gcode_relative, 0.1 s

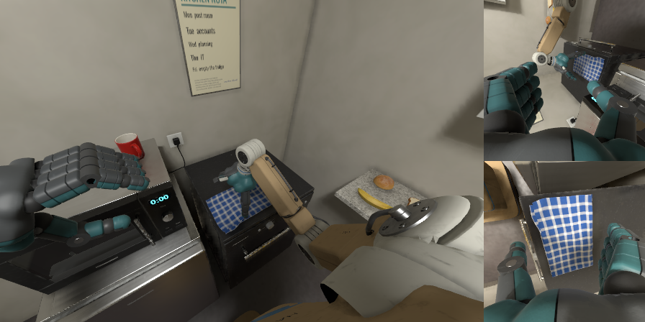R 507 -274 166, 26 6 -96, 96 -13 25, 156, tips 0 -96 180, 43 93 183, 14 93 183, -14 93 183, -43 93 183. L 391 49 470, 8 -85 -51, -10 51 -86, 99, tips 0 63 181, 43 -62 184, 14 -62 184, -14 -62 184, -43 -62 184. Head -31 39. Camera 92 -45 735, 66 -41 -63, -52 -85 0

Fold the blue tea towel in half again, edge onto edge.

T1 G91 G1 X1.8 Y-15.4 Z14.7 A-0.2 B-2.0 C-0.9 S156.4
T2 G91 G1 X0.1 Y-0.6 Z0.0 A0.0 B0.0 C0.0 S132.1
T2 M100 (thumb) 0.0 5.0 0.1
T2 M100 (index) 0.0 -3.3 0.1
T2 M100 (middle) 0.0 -3.3 0.1
T2 M100 (ring) 0.0 -3.3 0.1
T2 M100 (little) 0.0 -3.3 0.1
